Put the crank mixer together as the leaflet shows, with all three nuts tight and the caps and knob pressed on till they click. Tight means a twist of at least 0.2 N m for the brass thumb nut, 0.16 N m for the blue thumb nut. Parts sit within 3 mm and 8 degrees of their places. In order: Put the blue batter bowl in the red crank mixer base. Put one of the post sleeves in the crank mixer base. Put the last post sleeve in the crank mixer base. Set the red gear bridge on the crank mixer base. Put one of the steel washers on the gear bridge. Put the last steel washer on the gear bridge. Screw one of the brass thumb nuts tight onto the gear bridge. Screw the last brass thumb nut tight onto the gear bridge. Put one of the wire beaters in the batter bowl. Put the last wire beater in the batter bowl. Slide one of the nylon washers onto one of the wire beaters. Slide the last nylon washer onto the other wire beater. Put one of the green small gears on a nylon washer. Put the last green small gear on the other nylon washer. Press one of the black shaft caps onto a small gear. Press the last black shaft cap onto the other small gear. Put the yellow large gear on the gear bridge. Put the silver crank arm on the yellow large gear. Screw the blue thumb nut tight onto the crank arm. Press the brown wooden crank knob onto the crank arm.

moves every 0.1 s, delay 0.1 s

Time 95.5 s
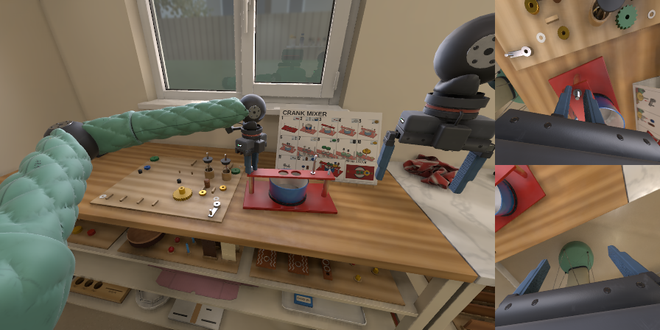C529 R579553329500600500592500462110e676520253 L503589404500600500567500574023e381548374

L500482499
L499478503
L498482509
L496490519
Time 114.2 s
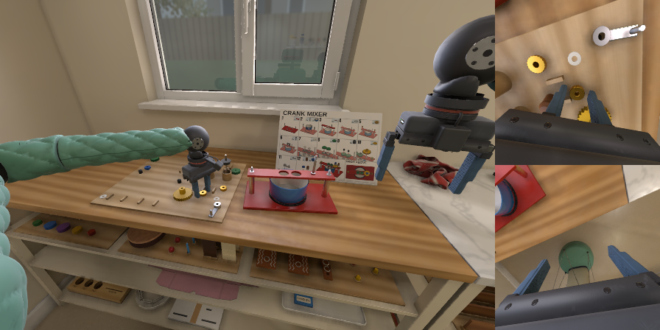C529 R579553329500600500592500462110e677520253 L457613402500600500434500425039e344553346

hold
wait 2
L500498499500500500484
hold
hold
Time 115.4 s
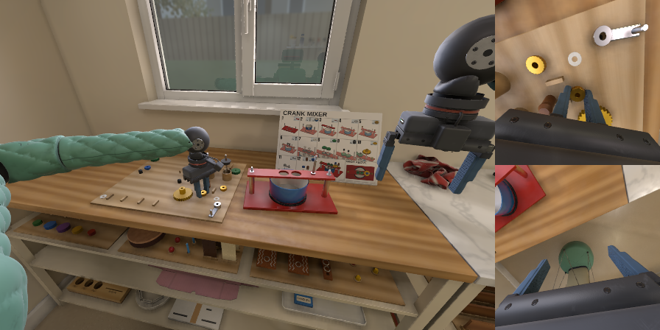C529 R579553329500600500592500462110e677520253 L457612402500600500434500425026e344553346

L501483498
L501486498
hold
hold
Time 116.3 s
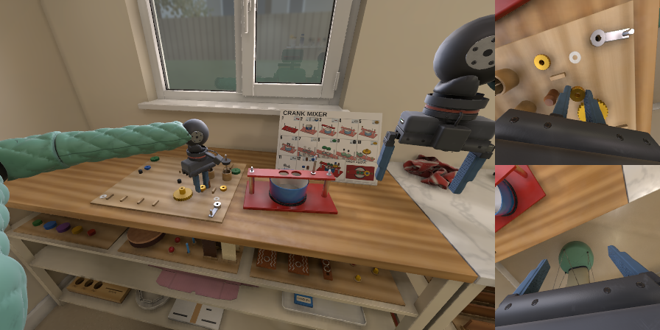C529 R579553329500600500592500462110e677520253 L457607402500600500434500424026e345552347

L525484500500492500500
L531478500501490500500e525487523
L536472500501487500500
L540468501500485500500
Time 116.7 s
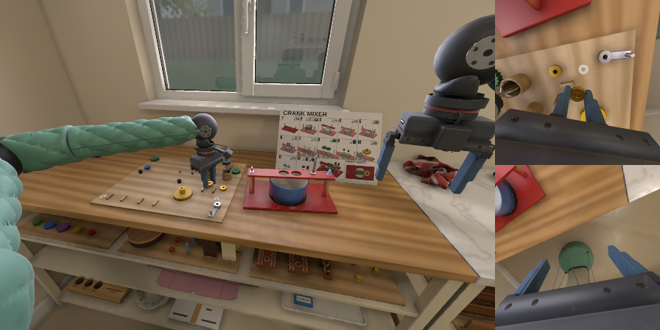C529 R579553329500600500592500462110e677520253 L468600402500600500445500417026e353547355

L541466501500485500500
L541466501500485500500
L541467501500486500500
L540470501500486499500e538482523
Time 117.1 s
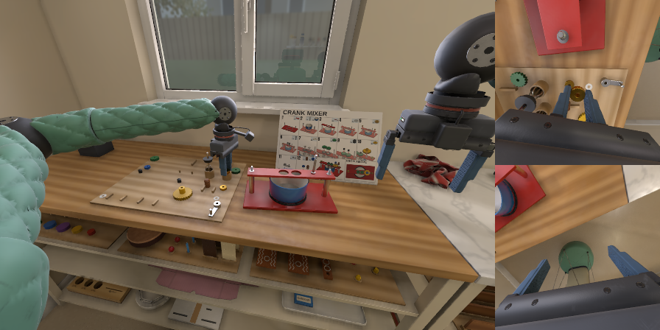C529 R579553329500600500592500462110e676520253 L485586403500600500464500407026e367540365

L535474501501488500500
L529479500501489500500
L521489499500492500500
L515495499500495499500
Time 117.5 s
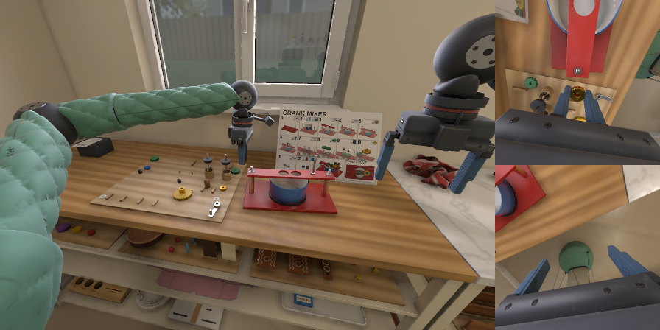C529 R579553329500600500592500462110e676520253 L498578404499600500481500402026e378534370

L508499499
L502499499500499500500
hold
hold
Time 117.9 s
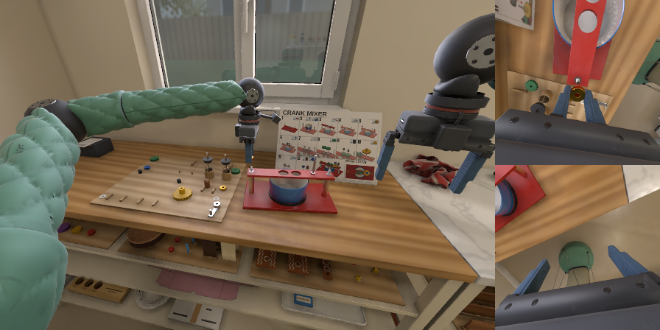C529 R579553329500600500592500462110e676520253 L501577404500600500484500401026e379534371

L500498499
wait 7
L503504499
L506510498
L505513498
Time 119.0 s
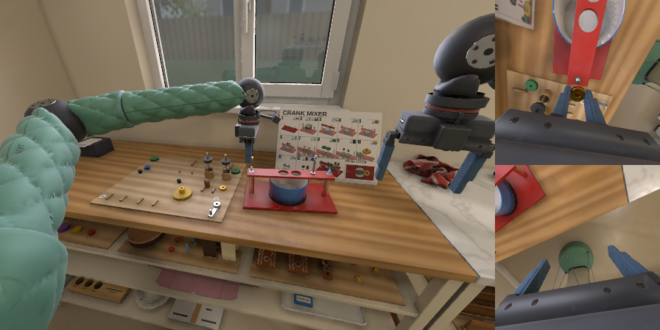C529 R579553329500600500592500462110e676520253 L502579404500600500484500401026e380535372

L503510499
L501505499
hold
hold
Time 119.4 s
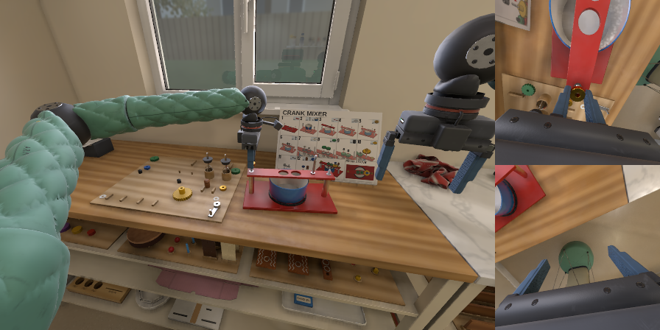C529 R579553329500600500592500462110e676520253 L503583403500600500484500401026e381536372

hold
L501500499
L501502499
L500504498
L500504498
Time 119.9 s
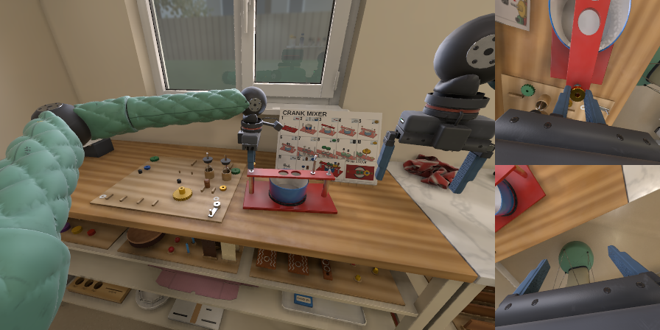C529 R579553329500600500592500462110e676520253 L503584404500600500484500401026e381537372

L500505499
L500505499e503501502
L500503499
L500500499
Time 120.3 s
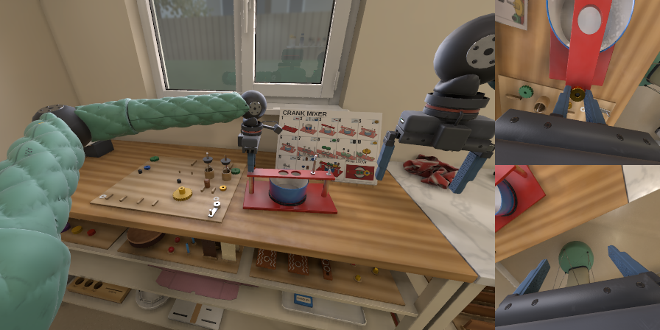C529 R579553329500600500592500462110e676520253 L503586403500600500484500401026e381537372

hold
hold
L500500499500499500490
hold
hold
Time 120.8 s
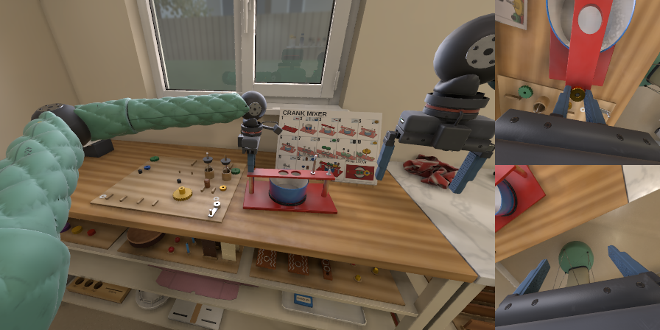C529 R579553329500600500592500462110e676520253 L503586404500600500484500401025e381537373

hold
L500500499500512500500
L500500499500534500500
L500500499500550500500e503506503
L500500499500556500500
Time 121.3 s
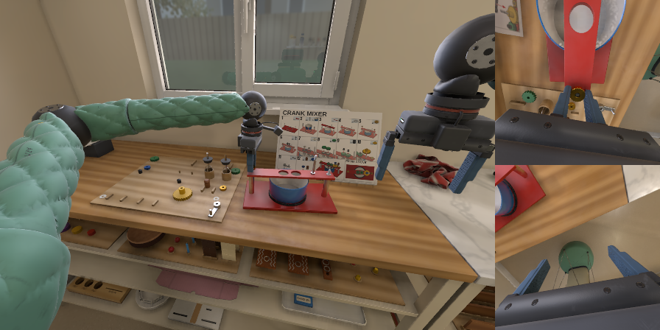C529 R579553329500600500592500462110e676520253 L503586404500600500456500410025e381538373

L500500499500557500500
L500500499500556500500e503507503
L500500499500556500500
L500500499500556500500
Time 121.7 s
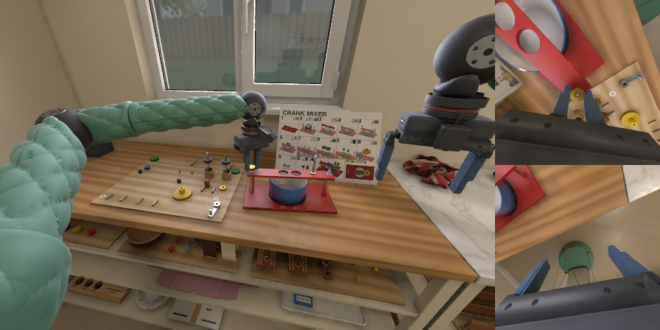C529 R579553329500600500592500462110e676520253 L503587404500600500405500469025e381540373

L500500498500556500500e504506503
L500499498500556500500
L500499498500557500500
L500499499500557500500e504506503
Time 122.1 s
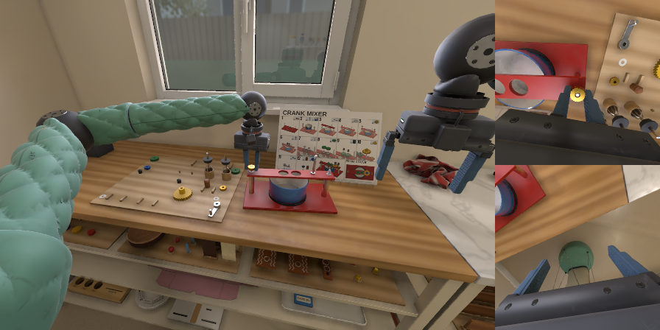C529 R579553329500600500592500462110e676520253 L503587403500600500412500547025e381543373

L500499499500556500500
L499499499500556500500
L499499499500556500500e504507503
L499499499500556500500
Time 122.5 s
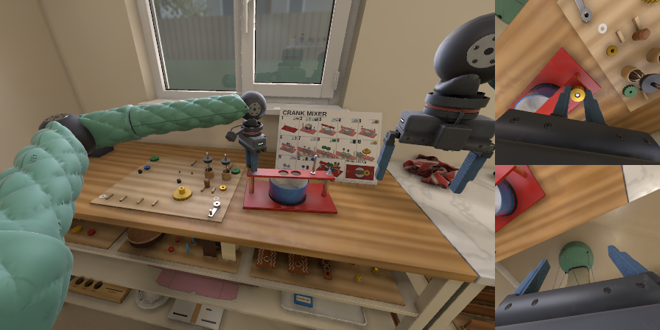C529 R579553329500600500592500462110e676520253 L503587403500600500473500596025e381544374

L499499499500555500500
L499499499500557500500e505505503
L500499499500557500500
L499499499500557501500
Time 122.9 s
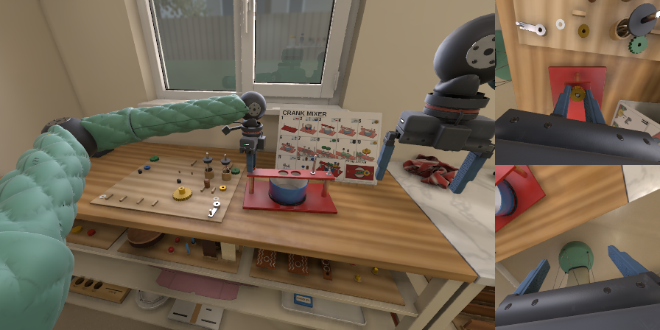C529 R579553329500600500592500462110e676520253 L503587403500600500551500586025e381546374

L499499499500556500500e505506503
L499499499500555500500
L499499499500557500500e506503503
L500499499501556500500
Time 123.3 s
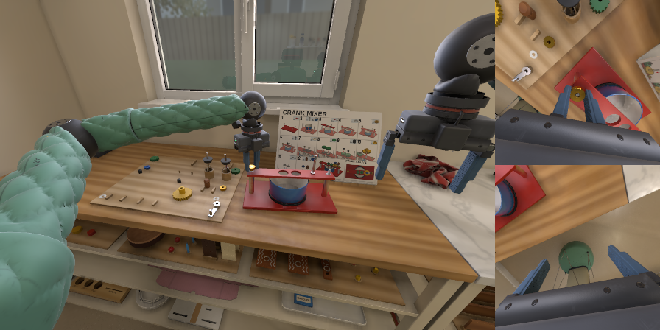C529 R579553329500600500592500462110e676520253 L503586403500600500597500524025e381547374

L500499499501556500500
L500499499500556500500e505505503
L500499499500556500500
L500499499500557500500
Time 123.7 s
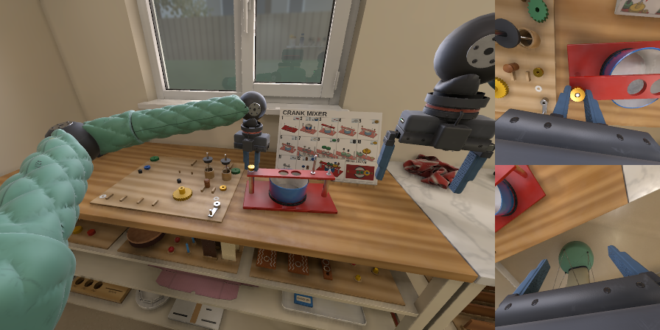C529 R579553329500600500592500462110e676520253 L503587403500600500584500446025e381549374

L500499499500544500500
L500499499500523500500e503502502
hold
hold
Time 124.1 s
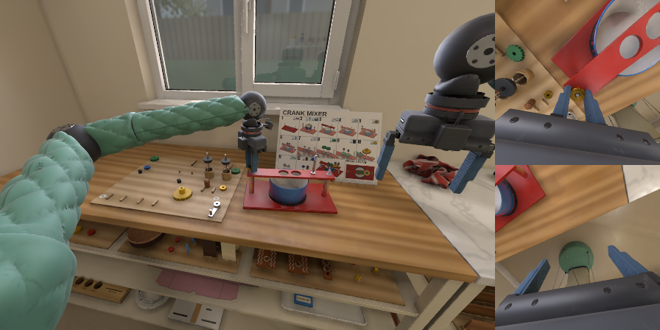C529 R579553329500600500592500462110e676520253 L503587403500600500548500412025e381550375

hold
L500499499500500500515
L500499499500500500509
hold
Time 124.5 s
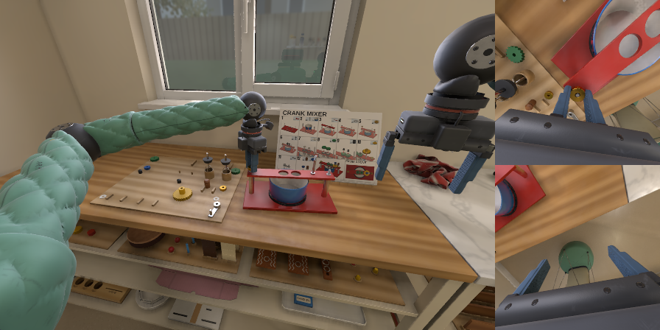C529 R579553329500600500592500462110e676520253 L503587403500600500548500412036e381550375

hold
L500499499
L500500499
L500501498501487500500
L500500498501466500500
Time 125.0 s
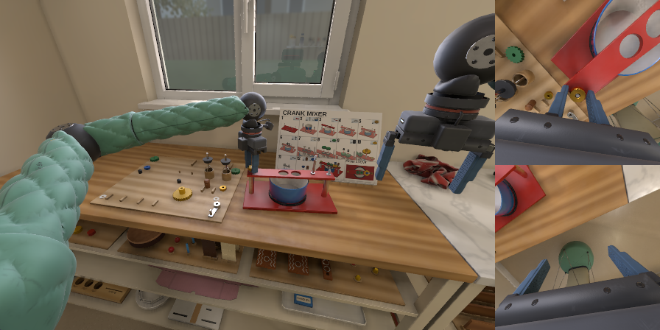C529 R579553329500600500592500462110e676520253 L503588403500600500549500413034e381550374

L500499499500450500500e505497502
L500498499500442500500
L500498499500441500500
L500499499500443500500e504499502
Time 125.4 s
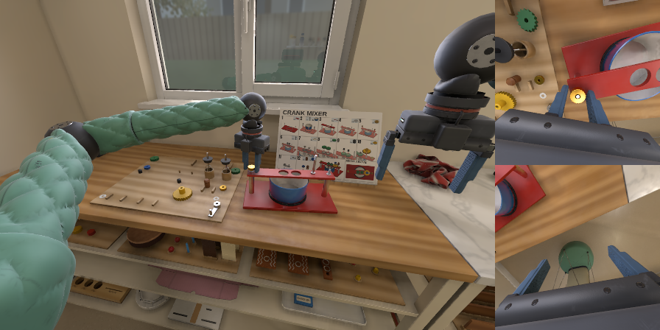C529 R579553329500600500592500462110e676520253 L503587403500600500594500466034e381549374

L500499499500442500500
L500498499500442500500
L501498499500442500500e504497502
L501498499500443500500
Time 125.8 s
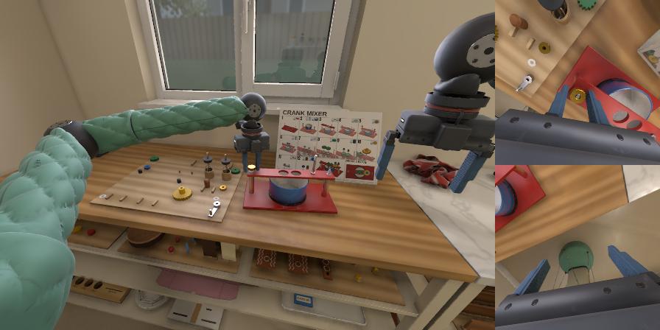C529 R579553329500600500592500462110e676520253 L503588403500600500589500546034e381547374

L500498498500442500500
L500499498500443500500e504499502
L500499499500443500500
L500498499500442500500e505496502
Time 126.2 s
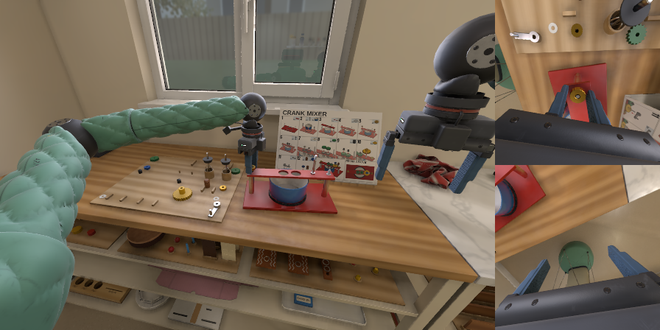C529 R579553329500600500592500462110e676520253 L503588403500600500526500597034e381546374

L500499499500443500500
L500498499500443500500e503495501
L500499499500443500500
L500498499501443500500
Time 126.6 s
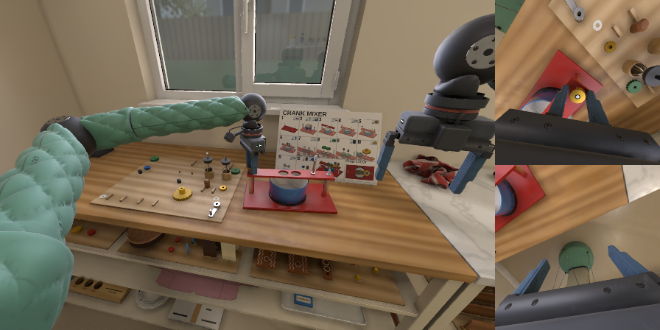C529 R579553329500600500592500462110e676520253 L503588403500600500447500585034e381544374

L500498499500442500500e505496502
L500498499500442500500
L500498499500442500500
L500499498500443500500e504499502
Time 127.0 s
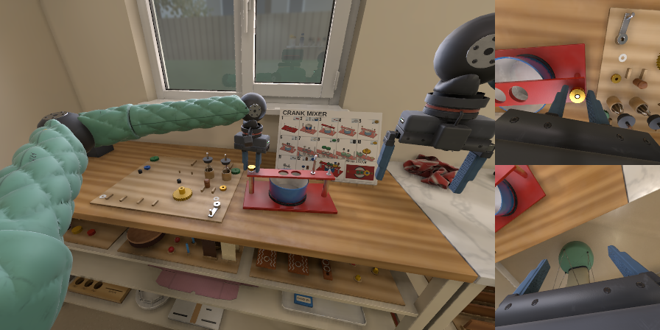C529 R579553329500600500592500462110e676520253 L503588403500600500402500518034e381542373

L500499499500443500500
L500498499500442500500e503495501
L500498499501442500500
L500497499501442500500
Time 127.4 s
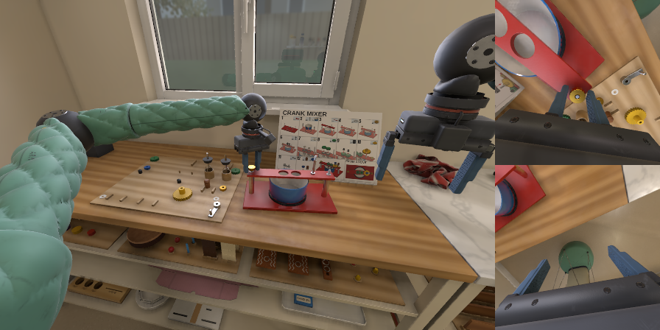C529 R579553329500600500592500462110e676520253 L503588403500600500420500441034e381540373

L500499498500454500500e504498502
L500499499500476499500
hold
L500498499500500500500
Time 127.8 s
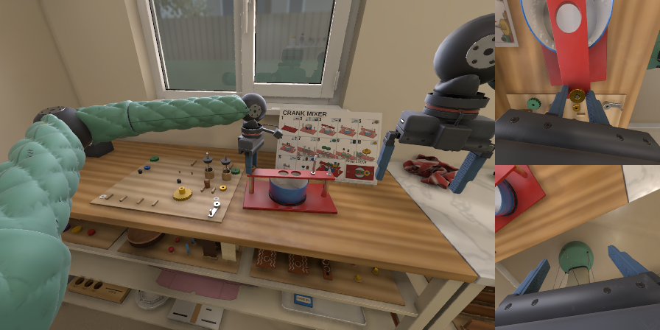C529 R579553329500600500592500462110e676520253 L503588403500600500460500409034e380539373

hold
L500499498500500500481
hold
L500498499
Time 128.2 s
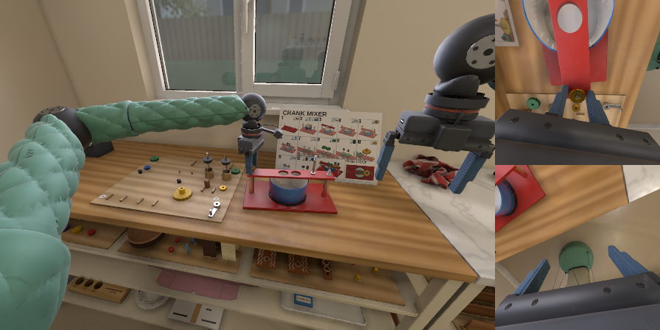C529 R579553329500600500592500462110e676520253 L503588403500600500460500409026e380539373

hold
hold
hold
L500498499500512500500
L500498499500534500500
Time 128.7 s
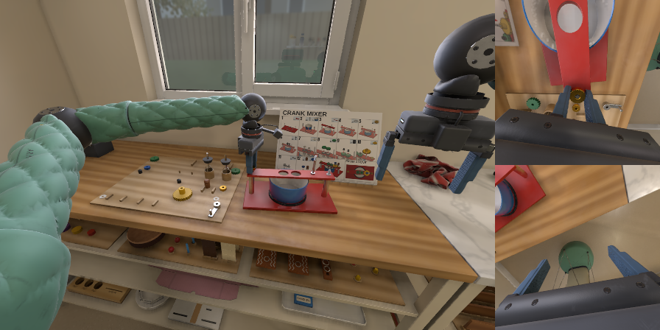C529 R579553329500600500592500462110e676520253 L503588403500600500454500411026e380539373

L500498499500551500500e504505503
L500498499500557500500
L500498499500558500500
L500498499500557500500e506507504
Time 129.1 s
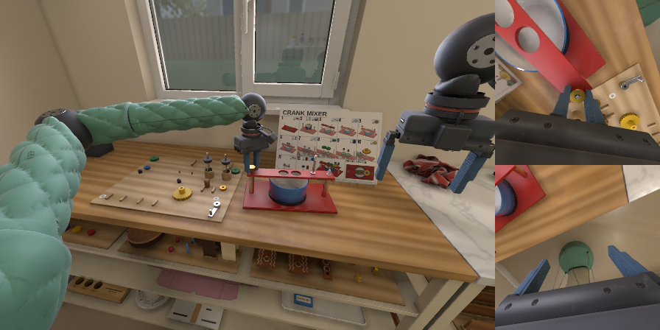C529 R579553329500600500592500462110e676520253 L503588403500600500406500467026e380541373

L500498499500559500500
L500498499500558500500e505503503
L500498499500557500500
L500498499501558500500
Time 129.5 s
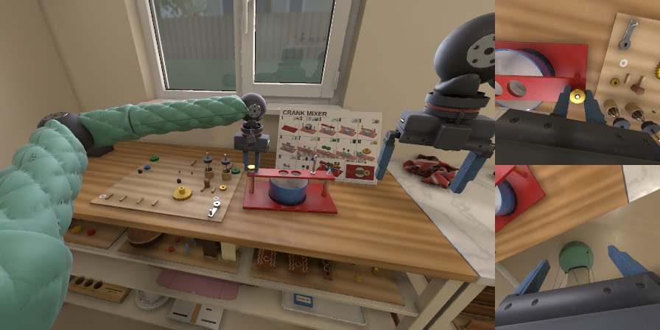C529 R579553329500600500592500462110e676520253 L503588403500600500412500547026e381543373

L500497499501558500500e504506503
L500497499500557500500
L500497499500558500500
L500497499500559500500e504506503
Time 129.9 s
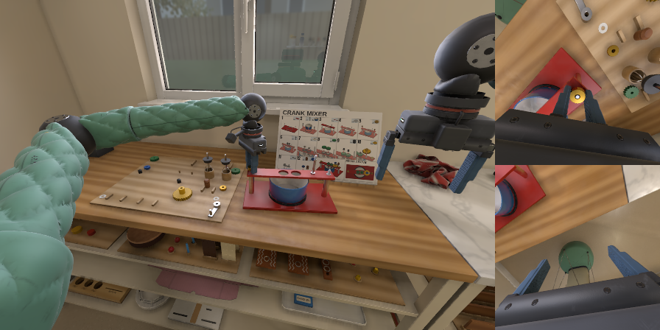C529 R579553329500600500592500462110e676520253 L503588403500600500476500597026e381545374

L500497499500557500500
L500497499500557500500e505503503
L500497499500557500500
L500497499501559500500
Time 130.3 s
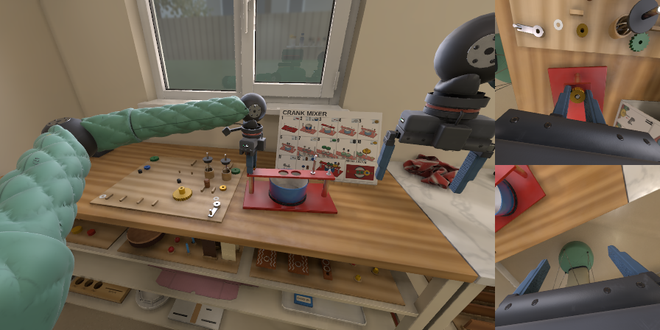C529 R579553329500600500592500462110e676520253 L503588403500600500554500584026e381547374

L500497499501557500500e505505503
L500497499500557500500
L500497499500558500500
L500497499500558500500e506503503
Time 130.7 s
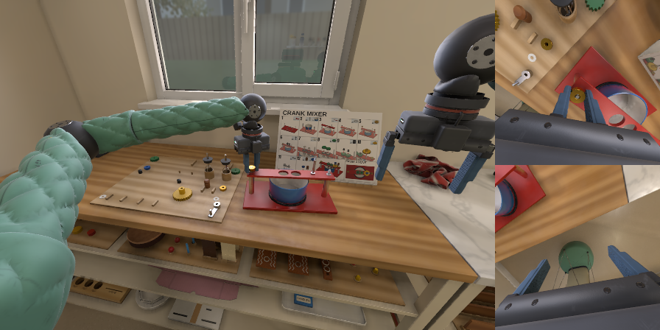C529 R579553329500600500592500462110e676520253 L503588403500600500599500517026e381549374

L500497499500558500500
L500497499501558500500
L500497499500558500500e505505503
L500497499500557500500
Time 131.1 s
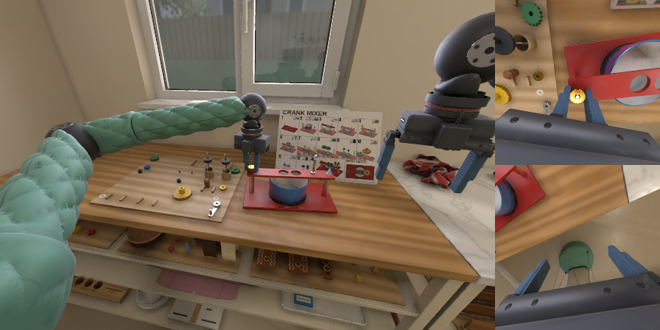C529 R579553329500600500592500462110e676520253 L503588403500600500580500439026e381550374

L500497499500546500500
L500497499500524500500
hold
hold
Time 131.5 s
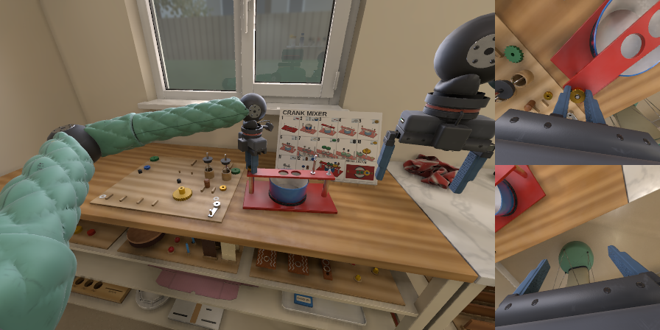C529 R579553329500600500592500462110e676520253 L503588403500600500548500412026e381551375

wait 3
L500496499
hold
hold
L500496499500500500515
L500496499500500500508
hold
hold
